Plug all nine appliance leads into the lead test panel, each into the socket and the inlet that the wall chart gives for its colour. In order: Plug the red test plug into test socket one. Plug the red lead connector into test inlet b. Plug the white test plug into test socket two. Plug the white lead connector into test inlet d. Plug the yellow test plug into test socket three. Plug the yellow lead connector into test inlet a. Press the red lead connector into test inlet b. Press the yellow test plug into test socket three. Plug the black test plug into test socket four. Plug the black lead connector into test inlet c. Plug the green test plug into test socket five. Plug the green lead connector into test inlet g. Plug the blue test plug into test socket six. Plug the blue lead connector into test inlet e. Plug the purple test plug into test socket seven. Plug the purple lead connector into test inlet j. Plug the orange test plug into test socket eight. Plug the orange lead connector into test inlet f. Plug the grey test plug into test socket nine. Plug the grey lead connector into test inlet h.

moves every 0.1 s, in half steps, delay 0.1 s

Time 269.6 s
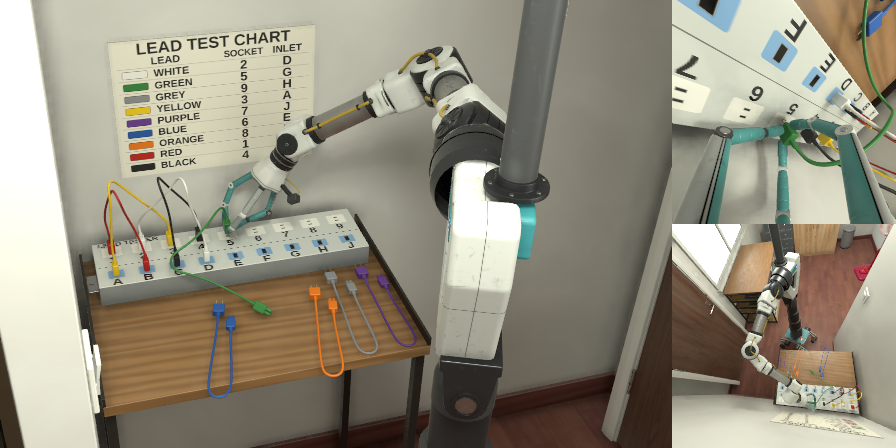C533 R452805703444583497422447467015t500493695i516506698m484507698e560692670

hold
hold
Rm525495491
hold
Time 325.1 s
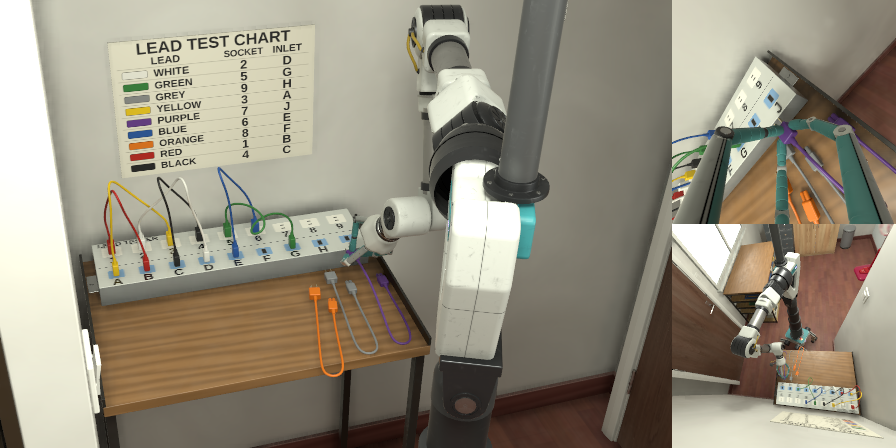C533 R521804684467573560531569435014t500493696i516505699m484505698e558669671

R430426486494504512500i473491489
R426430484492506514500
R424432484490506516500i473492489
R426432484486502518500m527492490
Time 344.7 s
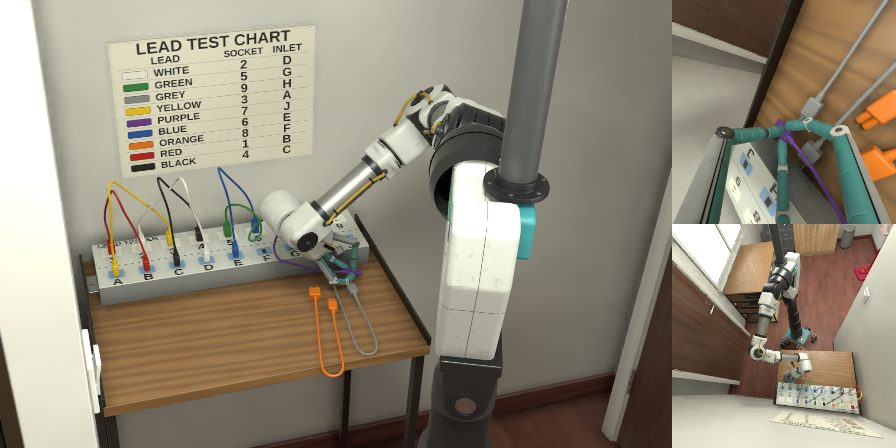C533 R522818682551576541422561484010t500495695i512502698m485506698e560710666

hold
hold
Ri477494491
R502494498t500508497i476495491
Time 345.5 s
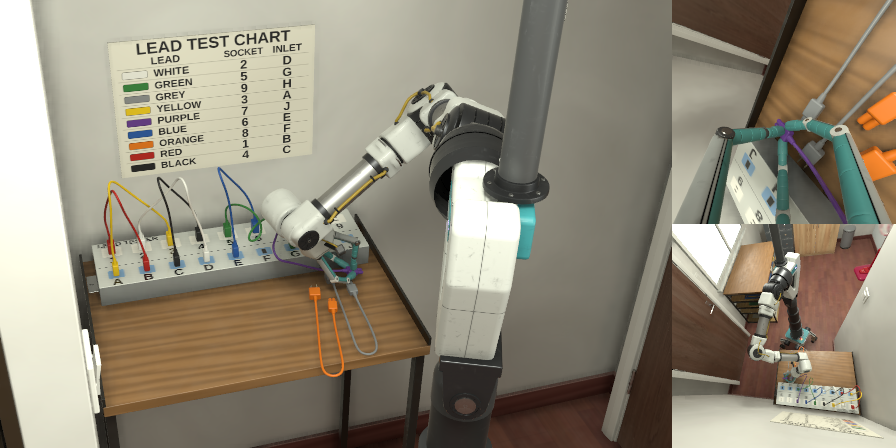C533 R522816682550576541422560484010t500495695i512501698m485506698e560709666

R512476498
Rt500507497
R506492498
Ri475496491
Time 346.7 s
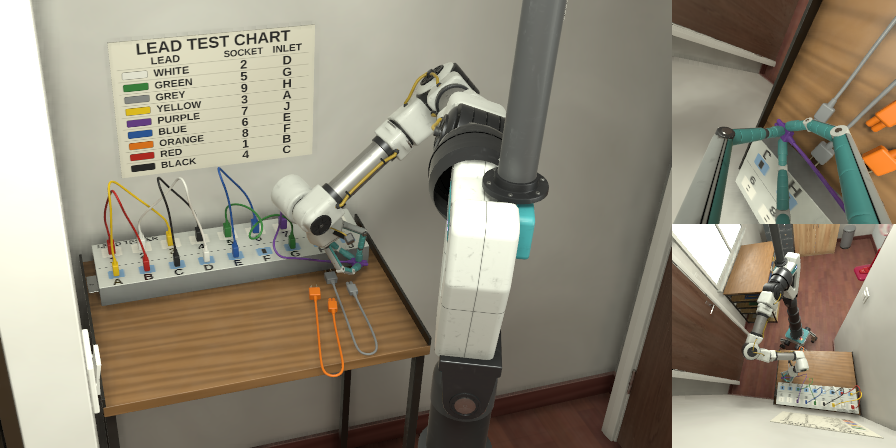C533 R525810683545580539418555482009t500495695i512502698m485506698e565700669

R526432509475496553500i475497490m525490490
R522440511471496557500e552296485
R518452520471496559500
R511460528471498559500i474497490
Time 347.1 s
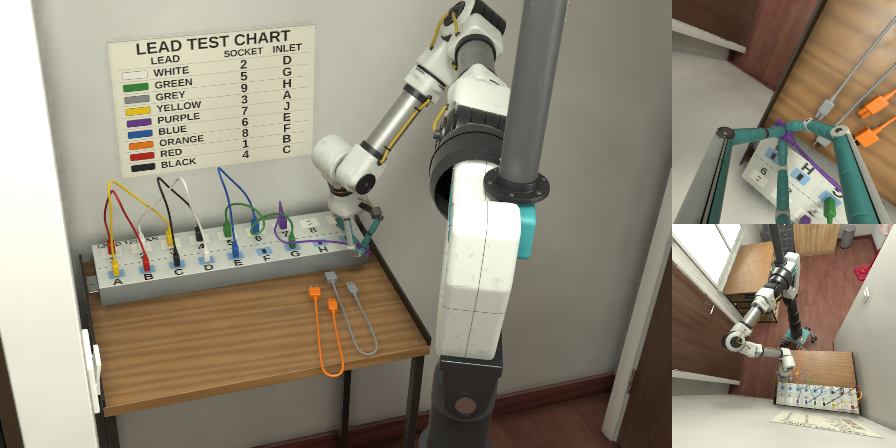C533 R527801684519594528407527475009t500495695i512502698m485506699e573667671

R511468536471498559500
R507474540471496559500
R507480544471496559500
R507486550473496559500e472472497
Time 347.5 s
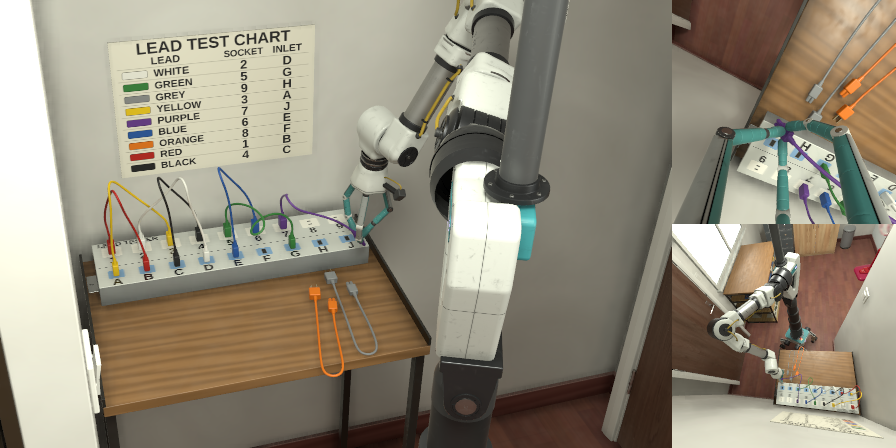C533 R526797689488599511405491472009t500496695i511502698m485506699e581647666

R501494556473496561500e448504511
R495502556475496559500m526491489e447542523
R493512546477496551500
R493514538481496540500t500505499
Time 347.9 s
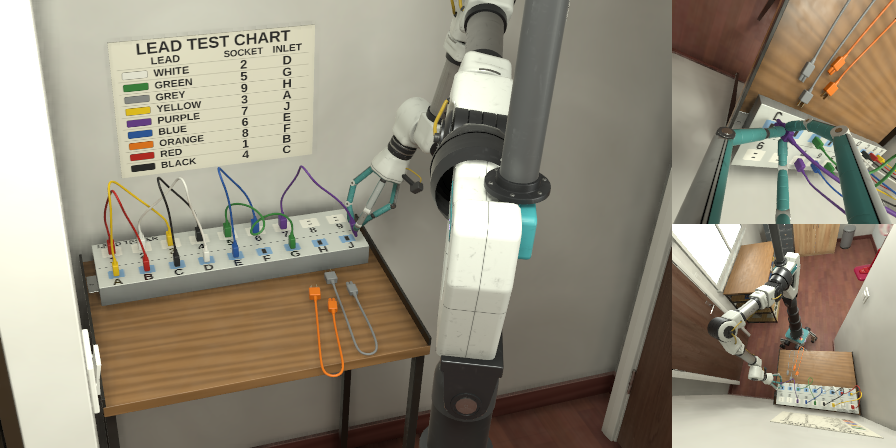C533 R524796698456590496414457474009t500496695i512502698m485506698e576645666

R493514530487498528500
R491514524490498520500t500504499
R494510514i473498490
R496504506498500506500
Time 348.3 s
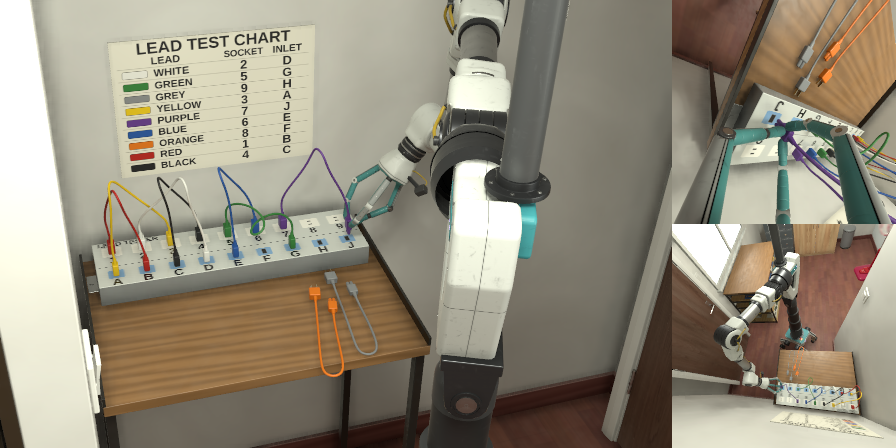C533 R522799703443581488422442477009t500496696i512502698m485507698e574656669

hold
Ri474498490
hold
hold
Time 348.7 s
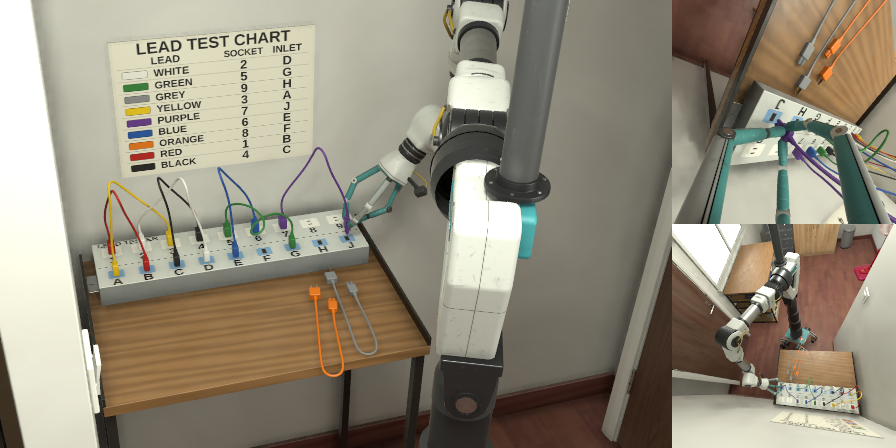C533 R521799703442580488423440477009t500496696i511503698m485507698e574658669

Rm527491489
hold
R500496496m526491489
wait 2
R502508496500502502500t500503499m527491489
R504518496498504504500
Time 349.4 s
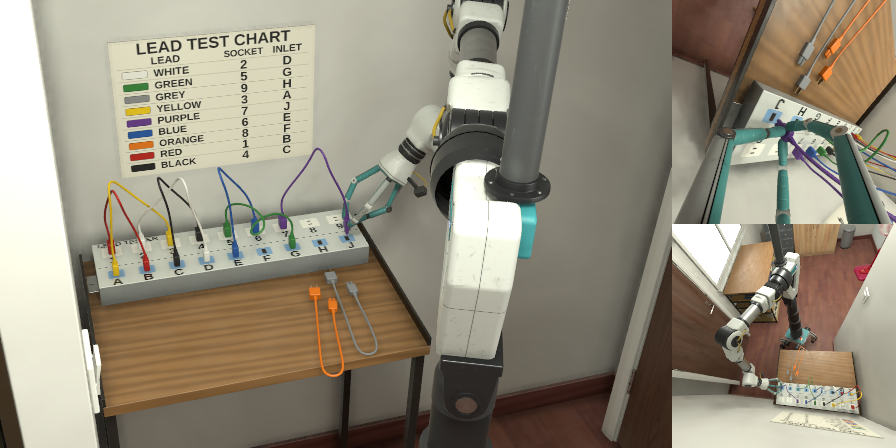C533 R521799703442580488423440477009t500496696i511503698m485507698e574658669

R504522496
R502514498m526491489
R502508498
R502504496m527491489
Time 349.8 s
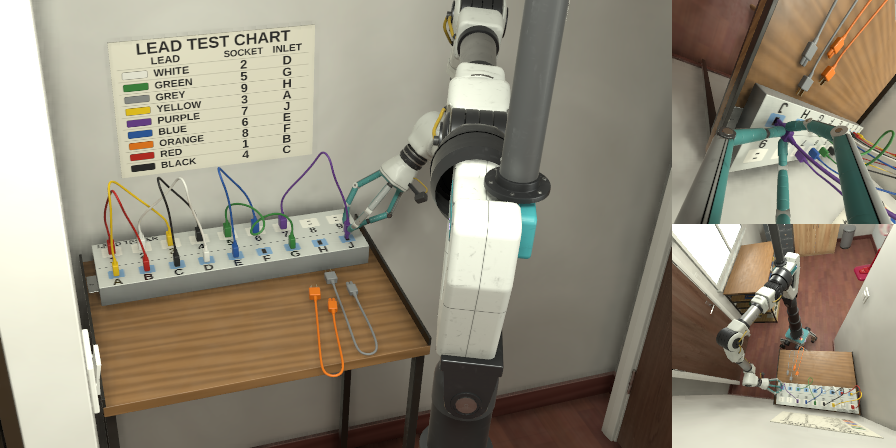C533 R521802703440579488424439479009t500496696i511503698m485507698e575662670

R502504498i473499490
R500506498
R500508498
R500508496m526492489
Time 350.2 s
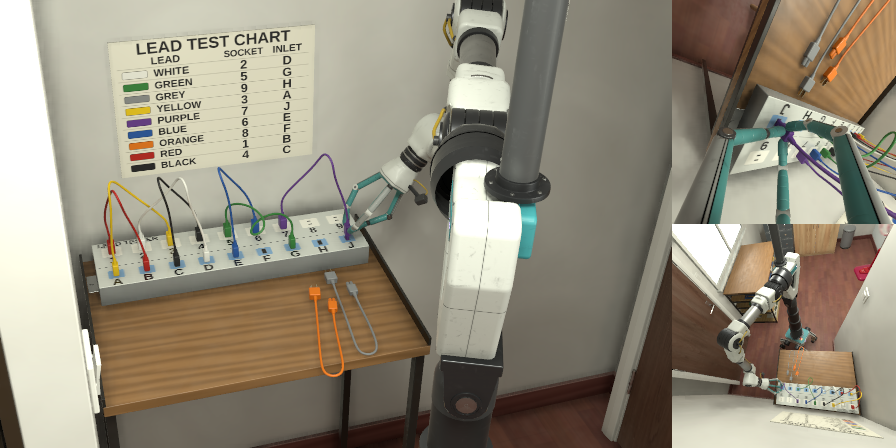C533 R522804703440579488424439479009t500496696i511503698m485507699e575663670

Rt500502499
hold
Rm527490489
hold
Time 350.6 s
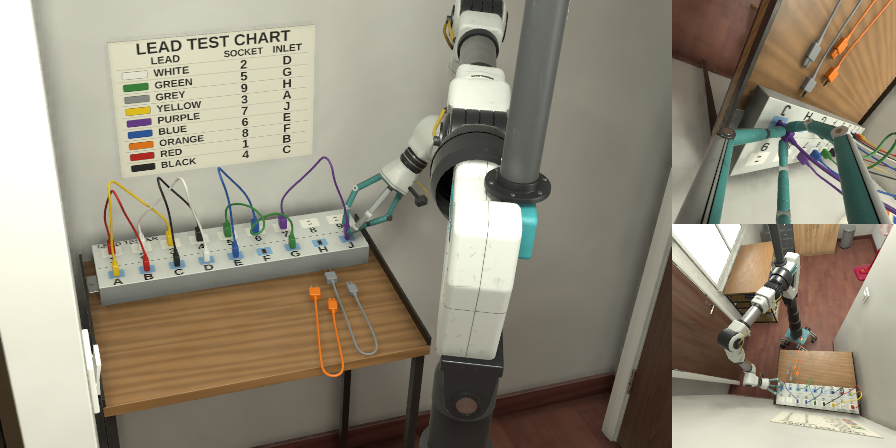C533 R522804703440579488424439479009t500496695i511503698m484508698e575664670

Rt500501500
Rm527491489
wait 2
R500502496500502500500
R500506496500504500500
R500512496500506500500
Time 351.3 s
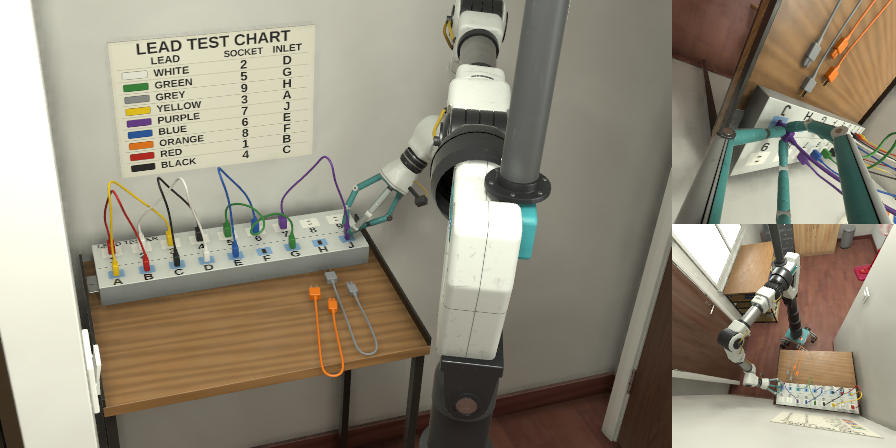C533 R522804703440579488424439479009t500496695i511503698m485508698e575664670

R498516496500506500500
R498518496500508500500i473499490
R500520496m526489489
R500522496
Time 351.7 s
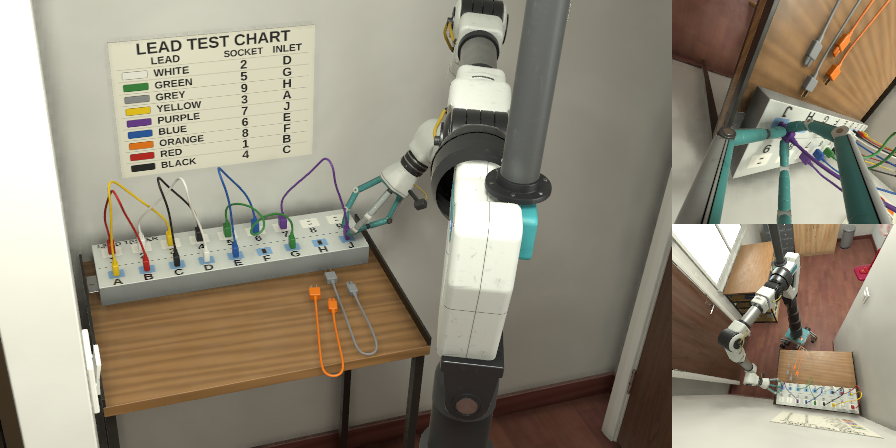C533 R522806703439579491423438482009t500497695i511504697m485510698e575665670

R498524496t500500501
R498526496
R498522496
R498518496t500506497i479489492m523485491
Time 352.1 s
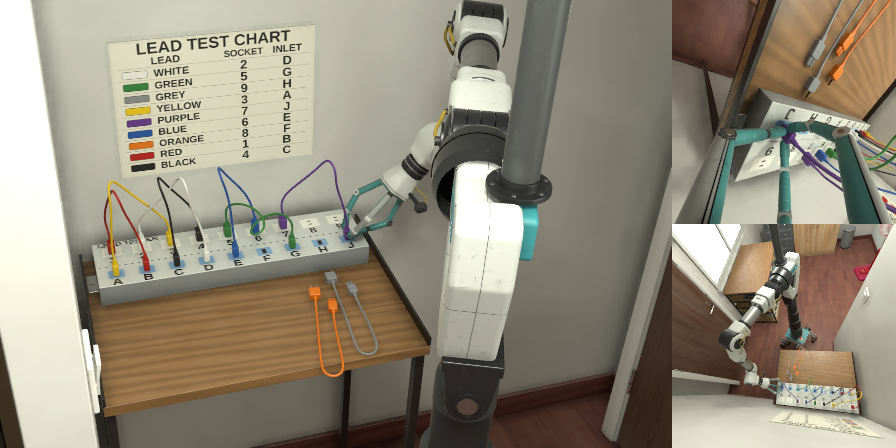C533 R522807703439578491423438483010t500497696i511506697m484511698e575667671

R496510496500500498500m523485491
R496500496
R496492496t500503499i478490492m524488491
R496490496
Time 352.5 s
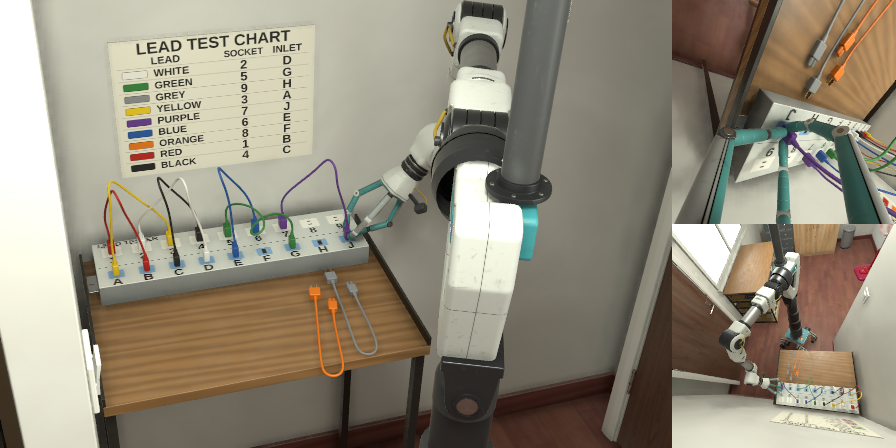C533 R522808704439579491423438483008t500498694i511503697m484507698e575667671

Rt500505498i477493492m523491491
Rm523492492
R498496496
R498498496
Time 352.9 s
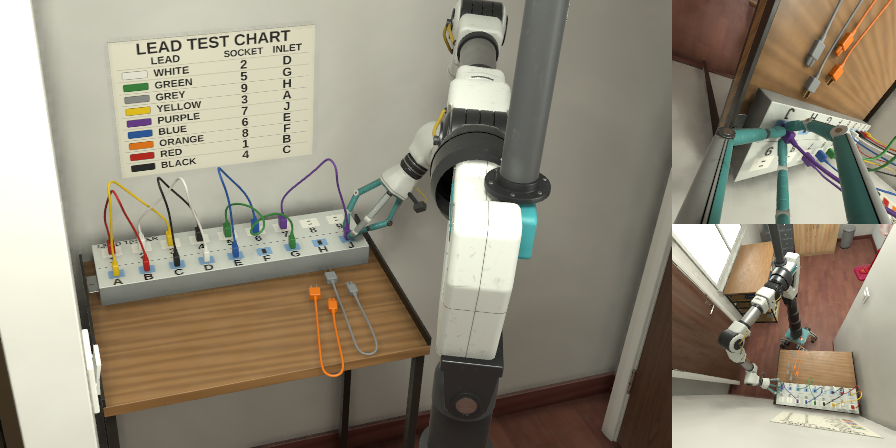C533 R522807703439579491423439483008t500496695i511502698m484506699e575666671

Ri477495491m524493491
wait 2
Rt500503499i488497496m512497496
Rt500499500i500500501m500499500
Ri501500500m499500500
R498500496t500498500i501501500m499501500
R498500496t500498500i501502500m499502500
Rt500497500i502502500m498502500
Rt500489502i505506500m497504500
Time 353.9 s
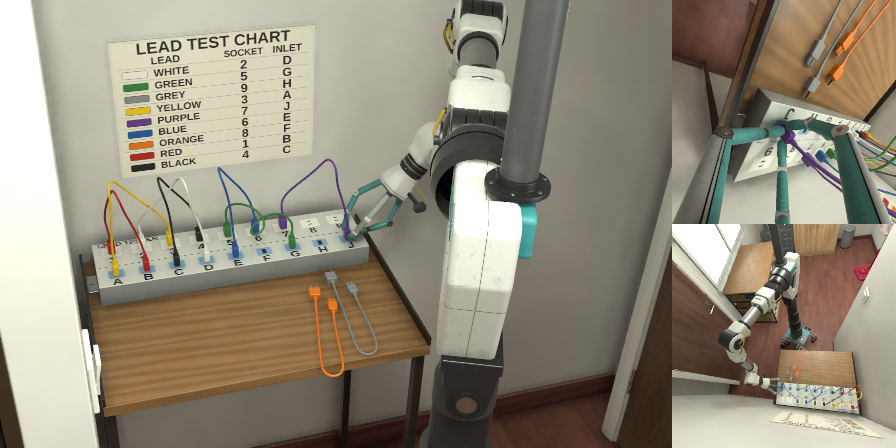C533 R521807703439579491423439483013t500494695i514503698m482507699e575666670

Rt500485504i504506501m498503500
Ri503505501m500502500
Rt500490504m502500500
Rt500490504
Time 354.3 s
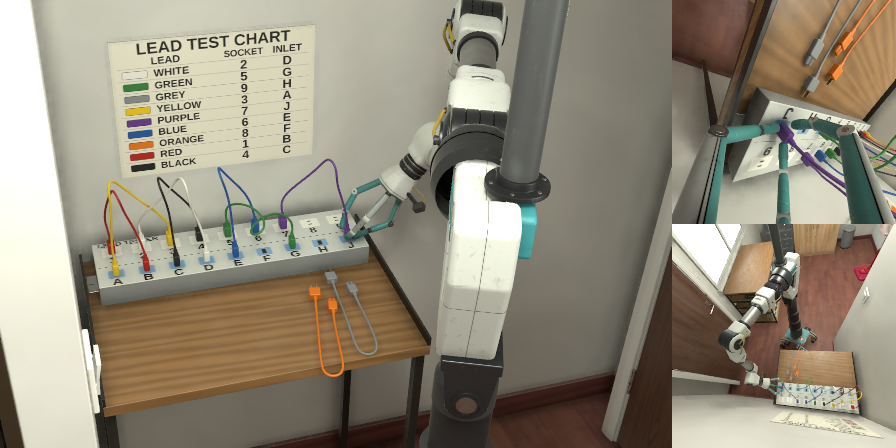C533 R521807703439579491423438483026t500485697i518509699m480511699e575666670

Rt500489504i501501501e512516500
Rt500487504
Rt500486503i500501500e522522499
Rt500485504
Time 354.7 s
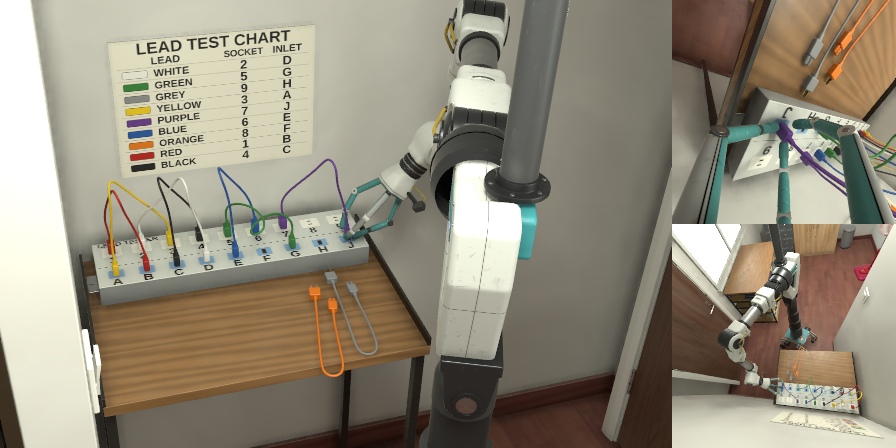C533 R521807703439579491423438483027t500484698i519511700m481510699e576666670

Rt500484504e520524500
Rt500484503e522520497
Rt500483503
Rt500482503e520520498
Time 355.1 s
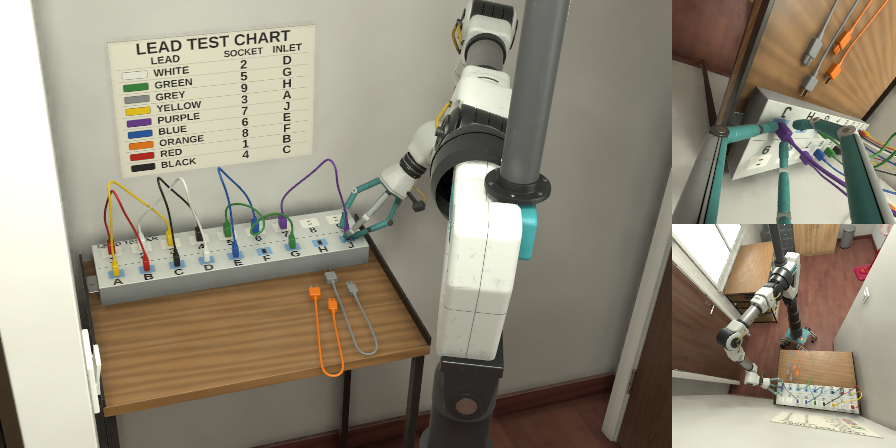C533 R521806703439579491423438483027t500483699i519511699m481510699e580666670

Rt500482503
Rt500481503e520522498
Rt500480504
Re520524498
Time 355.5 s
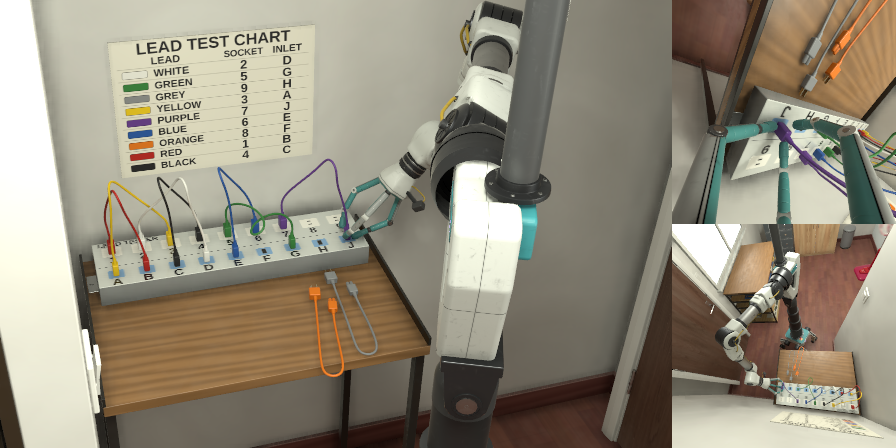C533 R520806703439578491423438483028t500482698i519511699m481510699e584668669

Rt500479504
Re518524498
Rt500478504e516524498
Re520522496
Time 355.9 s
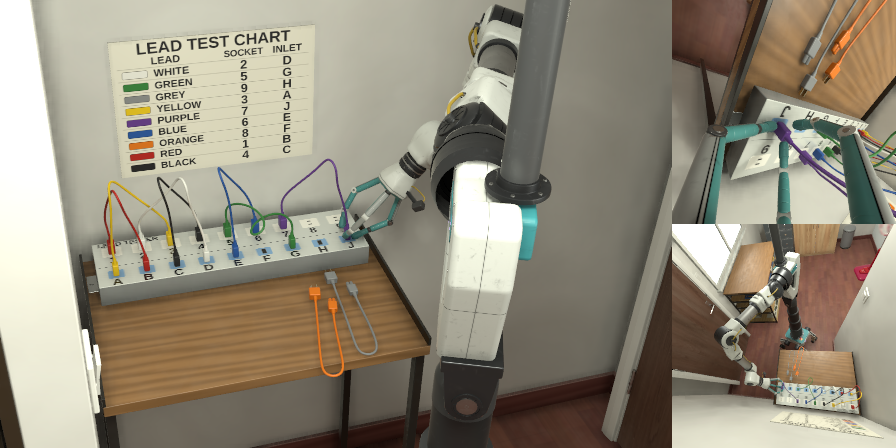C533 R520806703438578491424438483029t500481698i519511699m481510699e588669669

Re520524496
Re518522496
Rt500478504e518524496
Re518524496
